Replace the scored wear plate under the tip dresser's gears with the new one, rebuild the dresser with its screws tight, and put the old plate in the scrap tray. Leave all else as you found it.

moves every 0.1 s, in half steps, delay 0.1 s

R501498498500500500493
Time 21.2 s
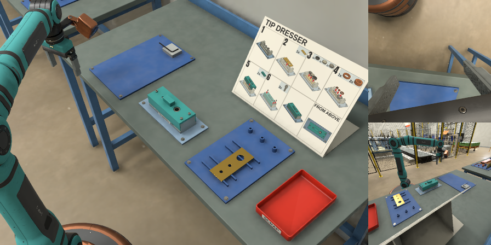C546 R379718534500600500414500552110

R517498495500502500500
R544500490500506500487
R580502483500510500500
R614502478500514500487
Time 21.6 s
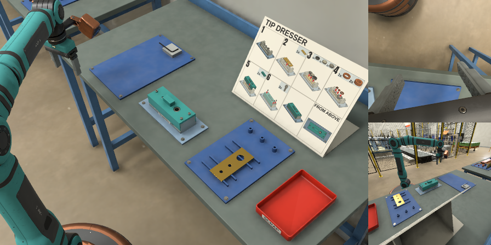C546 R382719534500600500415500553091

R638504474500518500500
R652504473500520500487
R656504472501520498500
R658504473501520498488
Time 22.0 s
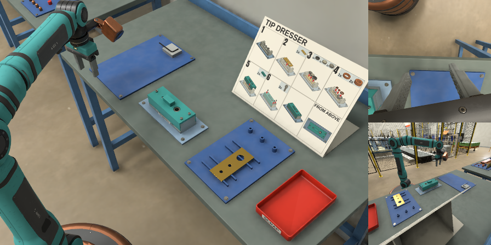C546 R403720530499600500421499561065

R658504473501520498500
R660504473501518498487
R660506471501520498500
R660506471499520497489
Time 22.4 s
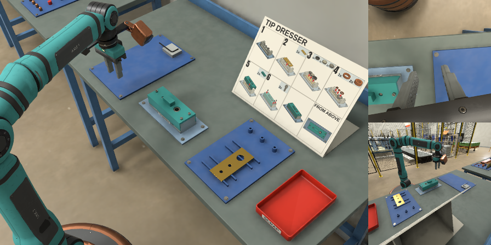C546 R428720526499600500428499569040

R656506472499520497500
R651506474499518497500
R624512478501514498500
R586526484501510498500
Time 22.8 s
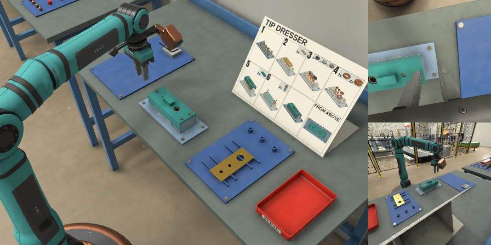C546 R452722522499600500435499576029

R546526491
R518518496499502497497
R507508498499500497497
hold
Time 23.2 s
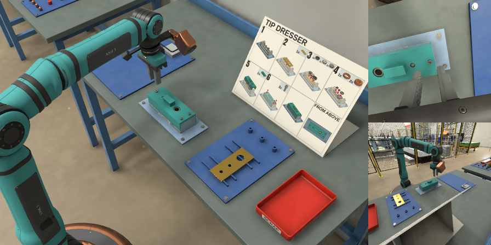C546 R460726521499600500438500578026

hold
R498498499
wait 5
R499496497
R497496497
hold
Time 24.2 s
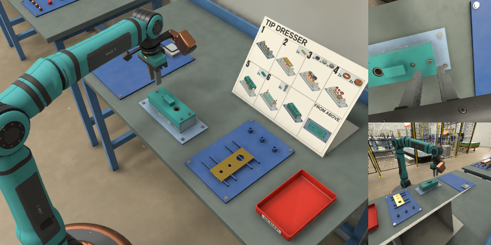C546 R460726521500600500438500578026

hold
hold
R499500497500500500497
R498514499
R498532499500500500495
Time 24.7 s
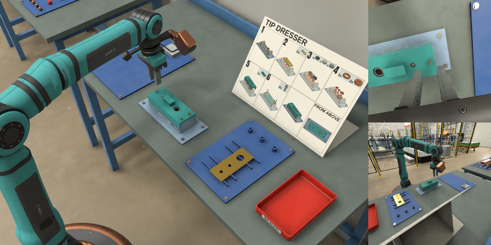C546 R460726521500600500438500578023

R496548499
R496554499
R497550497
R497542497
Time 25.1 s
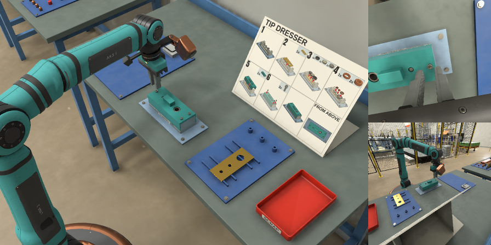C546 R460732521500600500438500578018

R499526497
hold
hold
hold
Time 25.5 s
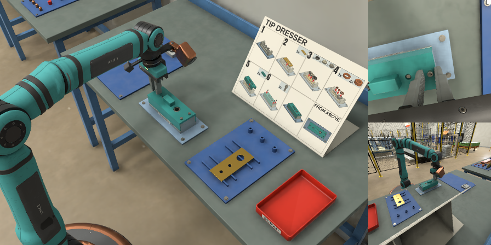C546 R460738521500600500438500578018

R498498499
hold
R496498499500500500494
R489498494
R481498493
R488498504502502501500
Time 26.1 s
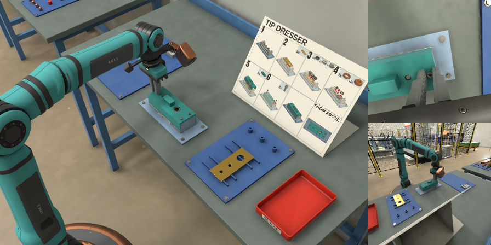C546 R459738521500600500438500578012

R502498518
R520498522
R530498517
R523498500
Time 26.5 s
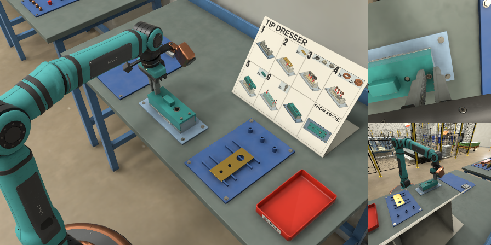C546 R459738521500600500438500579014

R505500480
R483498471
R468496472
R470496489
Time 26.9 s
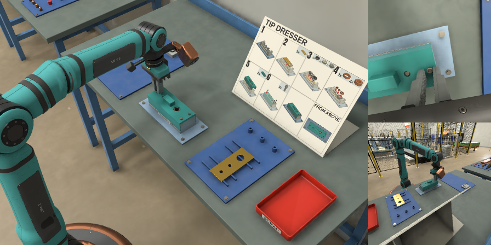C546 R461738521499600501438499579013

R482496509
R506498525
R526500528
R530500517
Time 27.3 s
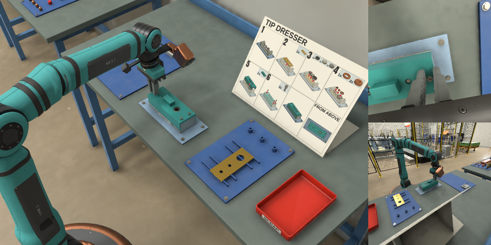C546 R458738520500600500438500579013

R522500497
R502498477
R481496468
R468496476
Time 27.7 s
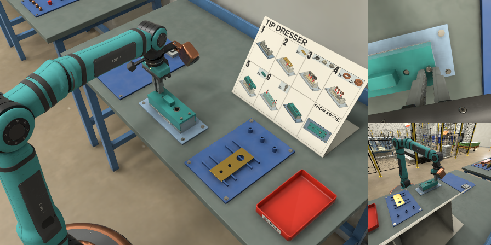C546 R462738522499600500438499579013

R470496489
R488498511
R507498528
R525500526
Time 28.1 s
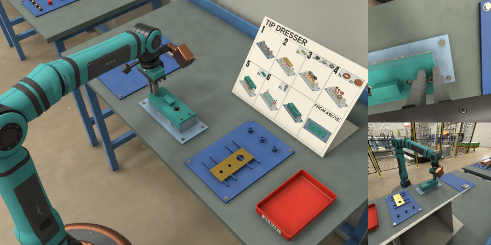C546 R458738520500600501438499579012

R531498515
R519498494
R500498475
R479496469
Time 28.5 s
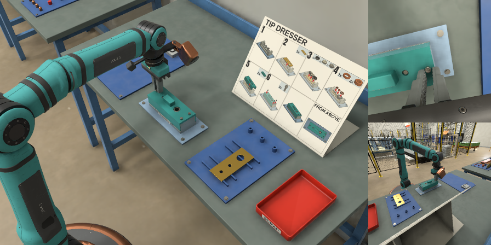C546 R462738522499600500438500579012

R466496475
R472496495
R488498515
R510500527
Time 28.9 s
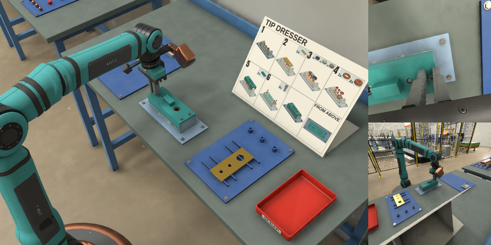C546 R458738519499600501438499579012

R529500527
R530498512
R520498492
R496498475
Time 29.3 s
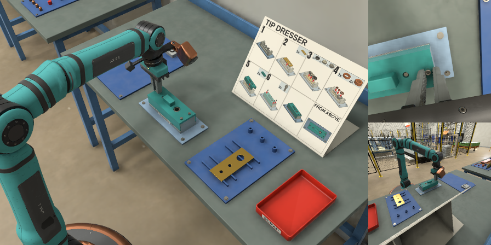C546 R461738522500600500438500579012

R475496468
R467496478
R472496495
R492498516
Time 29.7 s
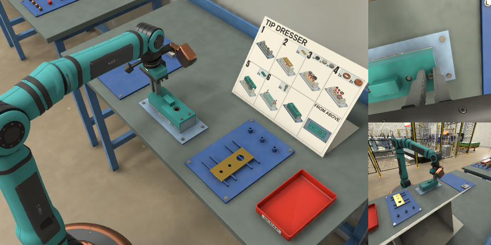C546 R459738520499600501438499579013

R514500528
R528500523
R530500511
R514498490
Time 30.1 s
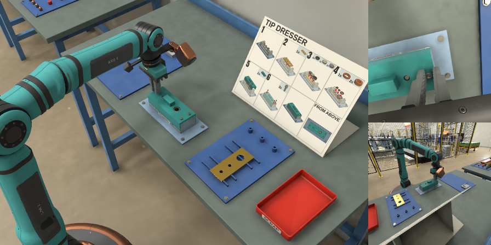C546 R460738522500600500438500579013

R495498473
R475496470
R467496478
R484496492
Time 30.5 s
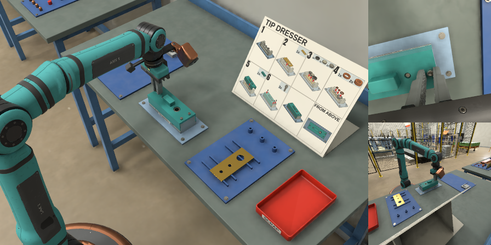C546 R460738521499600501438499579013

R504496508498498499503
R512498513
hold
hold
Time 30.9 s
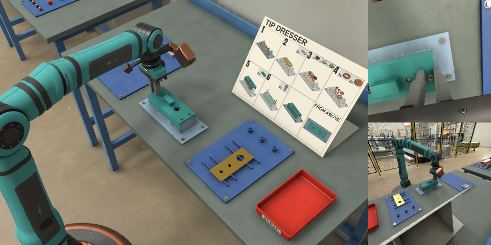C546 R459738520500600500438500578016

hold
hold
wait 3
R498498499501478498484
R498496499501452498500
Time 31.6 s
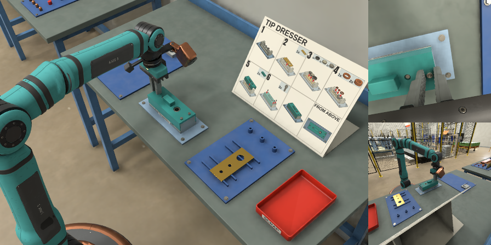C546 R460738521500600500438500578016

R499496497500412500500
R499496497500382500500
R499496497500362500500
R499496497500354500500
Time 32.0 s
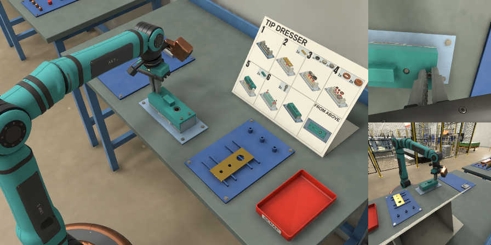C546 R460738521500600500413500550008

R499496497500350500500
R499496497500348500500
R499496497500348500500
R499494497500348500500
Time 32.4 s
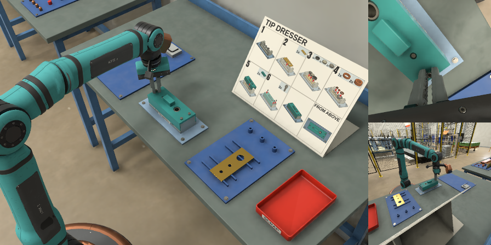C546 R460738521500600500404500471008

R499494497500348500500
R499494497499348502500
R499494497499348502500
R499494497500356500500
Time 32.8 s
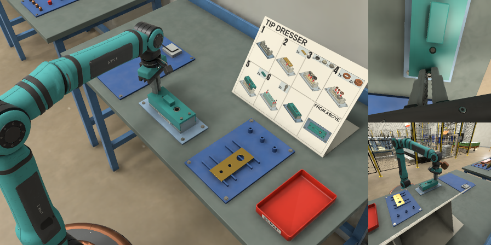C546 R460738521501600500457501410008

R499494497500396500500
R499494497498440499500
hold
hold
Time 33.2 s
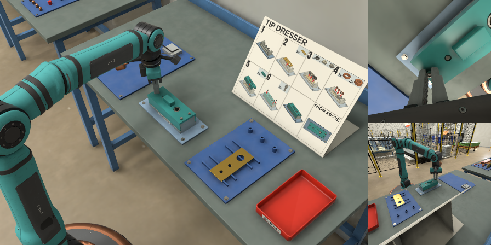C546 R460738521500600501519501402008

hold
hold
R499498497500500500500
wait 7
R499498497500504500510
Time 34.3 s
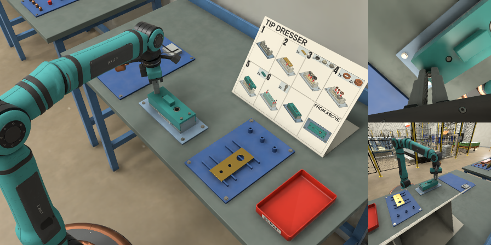C546 R460738521500600500522500403008

R499496497500524500507
R498494499500550500500
R498496499500586500500
R498498499500614500500
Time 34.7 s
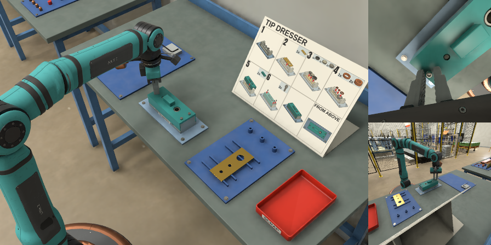C546 R460737521500600500507500400015

R499498497500634500500
R499498497500642500500
R499498497502646501500
R498498499502648501500
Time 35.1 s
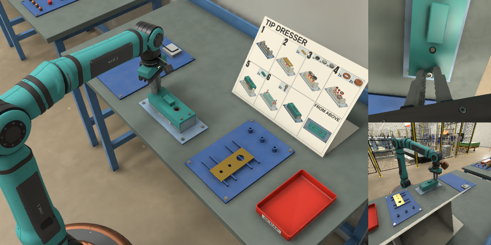C546 R460738521500600500440500420015

R498498499502648501500
R498498499500648500500
R501500498500648500500
R501500498500648500500
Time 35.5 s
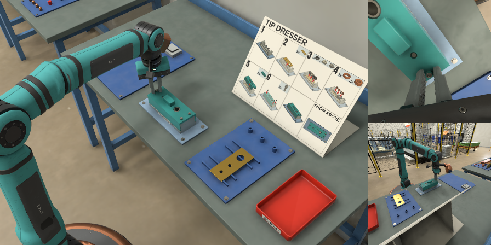C546 R460738521499600500401499488015

R499498497501646498500
R498498499499646497500
R498498499498646499500
R498498499500648500500
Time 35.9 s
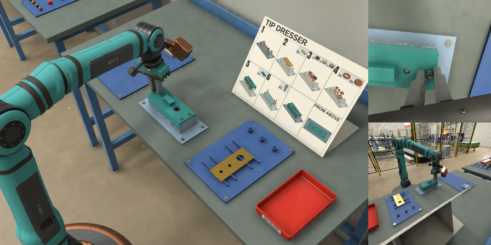C546 R460738521500600500422500563015

R498498499500648500500
R499498497500648500500
R498498499500634500500
R500500500500594500500
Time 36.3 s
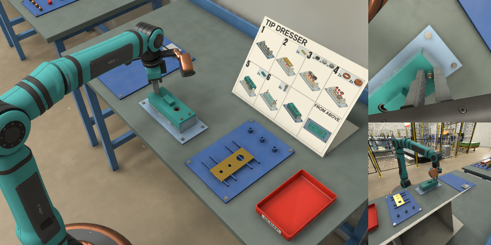C546 R460738521500600501492499600015

hold
hold
hold
hold
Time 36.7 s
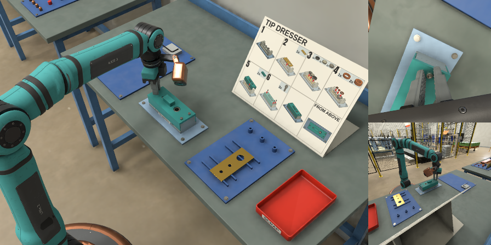C546 R460738521500600501523499597015

hold
R499496497500476500485
R499496497500450500500
R499496497500412500500
R499496497500384500500
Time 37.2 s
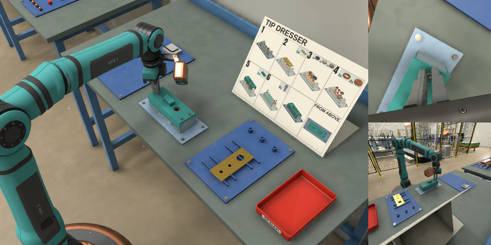C546 R460738521500600501514499599009

R499496497500366500500
R499496497500358500500
R498496499500354500500
R498498499500352500500
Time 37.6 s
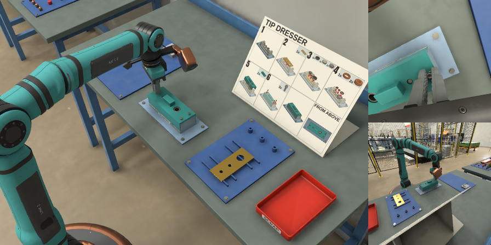C546 R460738521500600500449500586009

R498496499502352501500
R499496497502352501500
R499496497502354501500
R499498497500354500500
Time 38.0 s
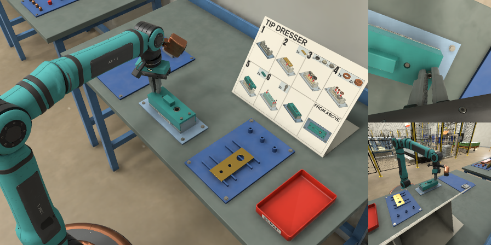C546 R460738521500600500403500523009

R499498497500354500500
R498498499500352500500
R498496499500352500500
R498496499499352502500
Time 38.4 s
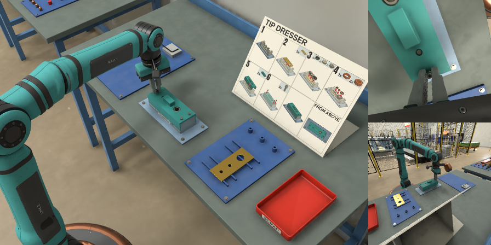C546 R460738521500600500416500446009

R499496497499352502500
R499496497499354502500
R501496498500366500500
R498498499500406500500
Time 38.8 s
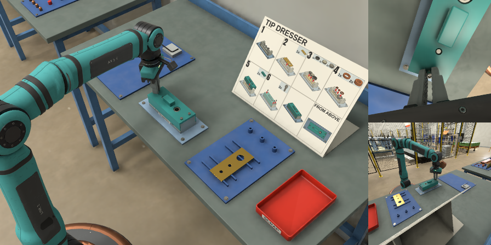C546 R460737521500600500481500402009

R498498499
hold
hold
hold
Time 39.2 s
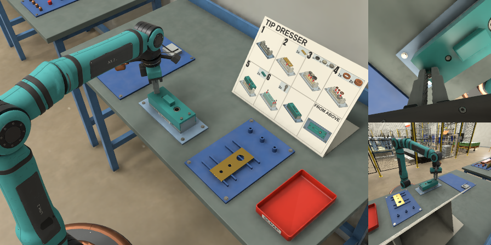C546 R460737521500600500522500402009

hold
R501498498500500500510
R501498498500500500507
hold
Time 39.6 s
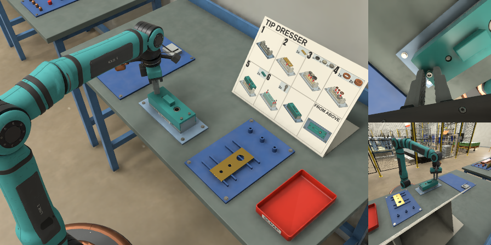C546 R460737521500600500522500402019

hold
R498490499
R499468497
R503450492500514500500
R514450473500552500500
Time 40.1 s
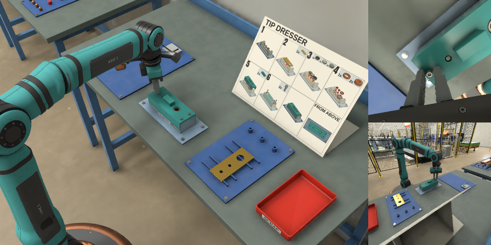C546 R460736521500600500522500402016

R527464454500594500500
R536480439500628500500
R542492430500646500500
R544496429500652500500
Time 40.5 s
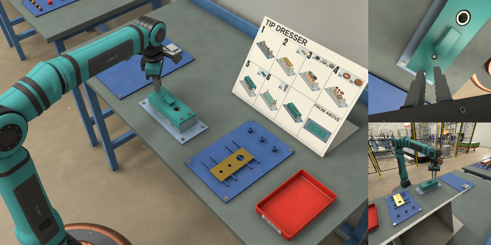C546 R463730515500600500483500401016

R545496427500654500500
R545496427501656498500
R545498427499656497500
R545498425499656497500
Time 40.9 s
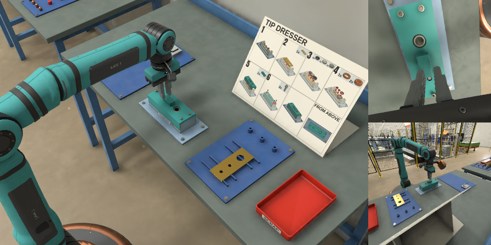C546 R470730504499600500415499447016

R545498425498656499500
R545498425500656500500
R542504430499646497500
R533520442499622497500
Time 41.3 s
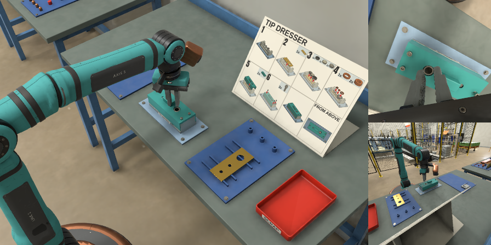C546 R478730493499600500404499529016

R523536457499588497500
R513544475498552499500
R507540487
R501526496
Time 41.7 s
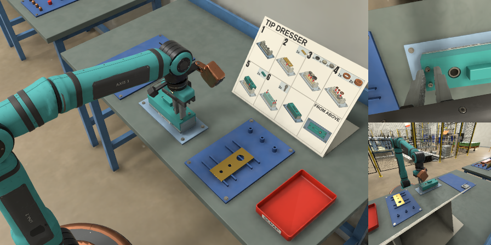C546 R482734485500600501435499576016

R499512497
hold
hold
hold
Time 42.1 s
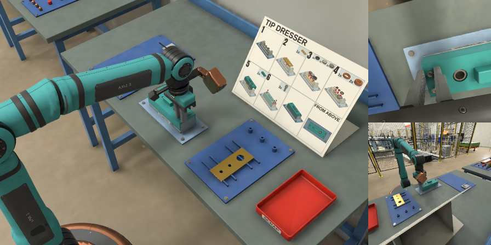C546 R483738485500600500438500578016

R487498495501500498497
R479498493
R484498503
R500498517
